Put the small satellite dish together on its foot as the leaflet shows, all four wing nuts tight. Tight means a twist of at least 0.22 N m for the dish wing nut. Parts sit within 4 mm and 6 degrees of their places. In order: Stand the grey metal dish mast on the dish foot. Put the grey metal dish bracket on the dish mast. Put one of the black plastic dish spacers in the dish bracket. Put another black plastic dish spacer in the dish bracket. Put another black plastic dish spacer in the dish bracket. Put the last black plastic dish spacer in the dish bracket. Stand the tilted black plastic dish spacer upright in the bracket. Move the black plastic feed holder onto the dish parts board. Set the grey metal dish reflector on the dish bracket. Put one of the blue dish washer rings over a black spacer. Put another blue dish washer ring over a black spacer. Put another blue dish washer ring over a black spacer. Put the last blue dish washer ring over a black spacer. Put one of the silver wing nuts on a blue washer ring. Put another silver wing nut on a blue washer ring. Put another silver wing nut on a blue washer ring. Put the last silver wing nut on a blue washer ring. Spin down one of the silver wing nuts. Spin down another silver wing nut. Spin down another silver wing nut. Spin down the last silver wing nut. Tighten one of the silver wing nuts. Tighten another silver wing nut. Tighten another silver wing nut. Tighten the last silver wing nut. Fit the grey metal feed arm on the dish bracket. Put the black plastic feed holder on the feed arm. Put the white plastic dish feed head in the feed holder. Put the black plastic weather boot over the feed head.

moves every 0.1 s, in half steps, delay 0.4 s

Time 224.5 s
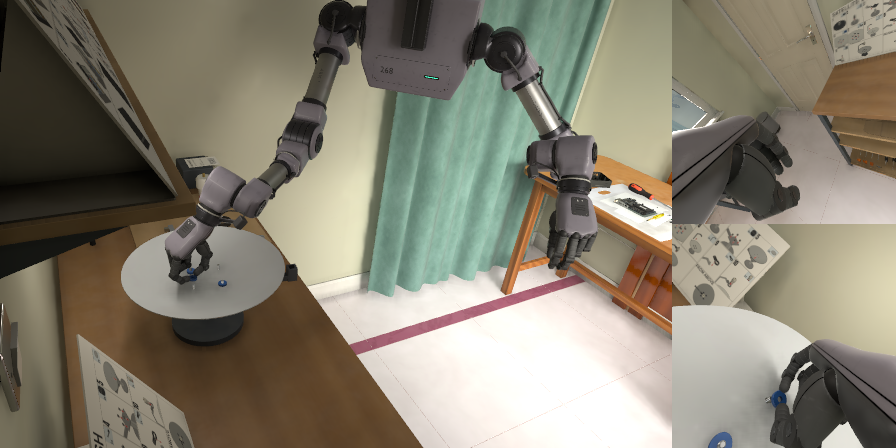C530 R434675477502600504426504433005t515531609i522558610m505543567r488541560l473539554e489621565 L627637467500600500513500599023t515472624i522434625m505434625r489460566l473462560e667619559

R498506499
R496508499
R496508499
R498508499
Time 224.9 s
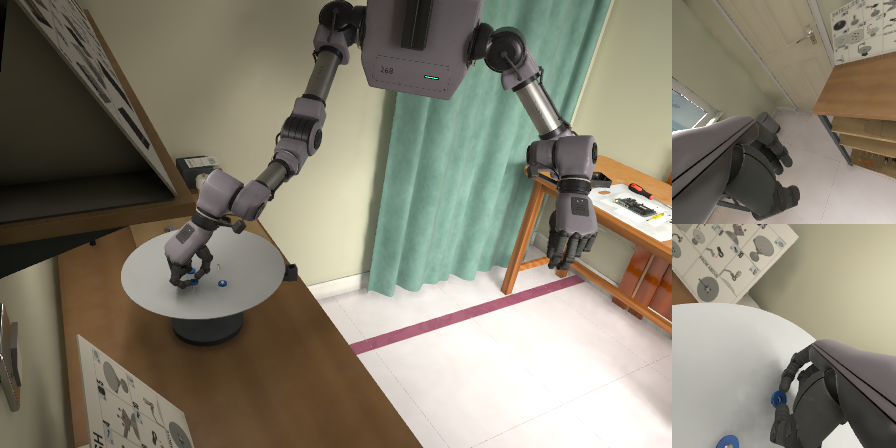C530 R435677476504599510426510433005t515531609i522558610m505543567r488541560l473539554e488617560 L627637467500600500513500599023t515472624i522434625m505434625r489460566l473462560e667619559

R502510501
R502510501
R500512500
hold
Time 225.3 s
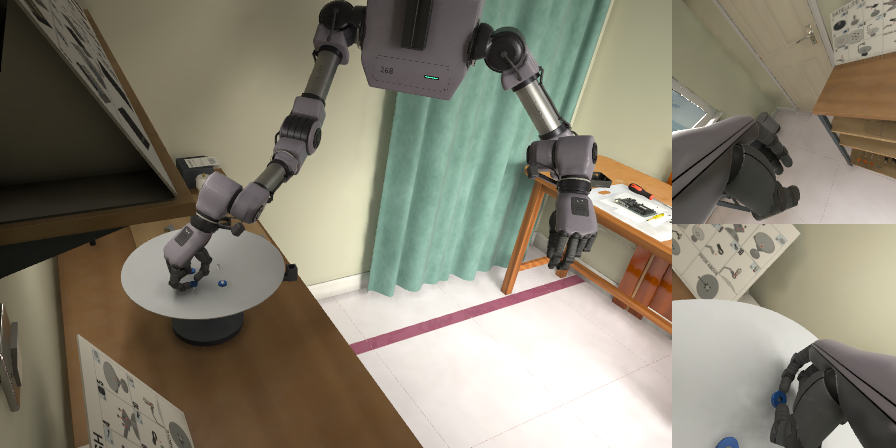C530 R434678476504599510426510433005t515530609i522558610m505543567r488541560l473539554e488616559 L627637467500600500513500599023t515472624i522434625m505434625r489460566l473462560e667619559

hold
hold
Rt500503499
Rt500501500i500499500
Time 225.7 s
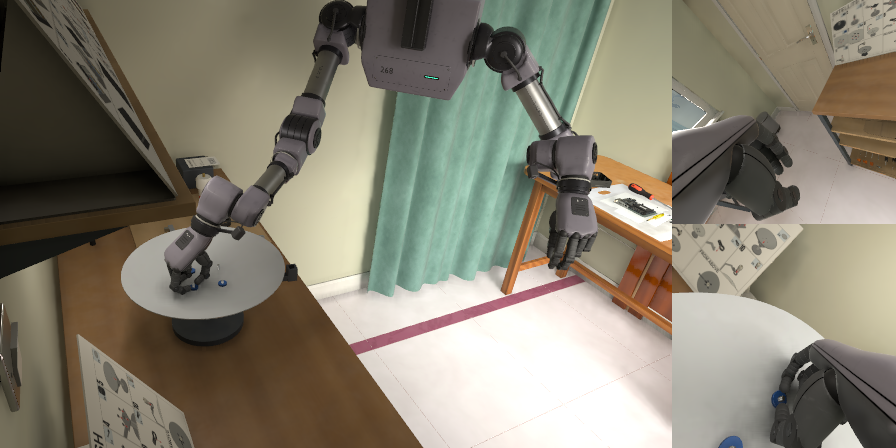C530 R435680476504599510426510433004t515531609i522557609m505543567r488541560l473539554e487616559 L627637467500600500513500599023t515472624i522434625m505434625r489460566l473462560e667619559

Rt500499500i500501500
hold
Rt500499500i500502500
Rt500498500i500502500
Rt500496499i500506500m500500502r500499502l500500502
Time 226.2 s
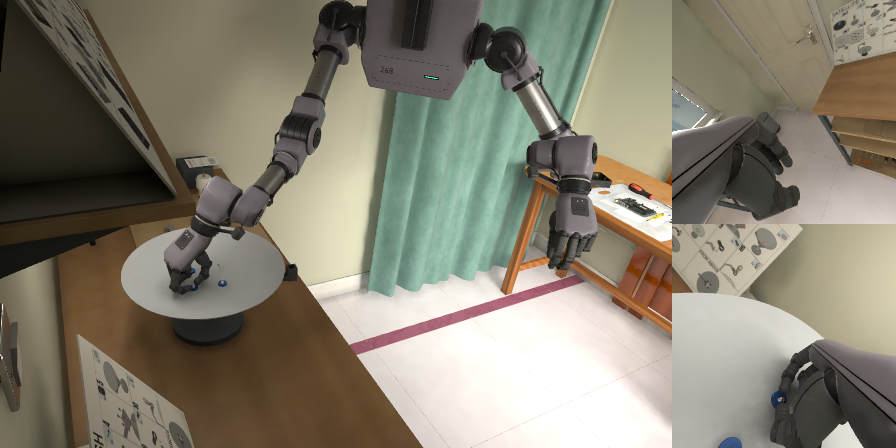C530 R434680476504599509426510433005t515530609i522558609m505543567r488541560l473539554e487615559 L627637467500600500513500599023t515472624i522434625m505434625r489460566l473462560e667619559

Rt500494500i501509500m500500504r500499504l500499503
Rt500496500m500500505r500499505l500499504
Rm500500504
R501498503i500502501m500500503r500500502l500500502
R507474511500498500500r500500501
R514450526499494502500
